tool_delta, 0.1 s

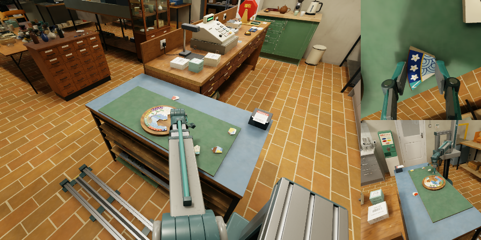R -15 769 623, -1 100 0, 44 0 -90, 42. Base. Camera 1601, 0 68 74, 100 0 0

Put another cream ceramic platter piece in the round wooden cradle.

R500500496500500500494 B500500500
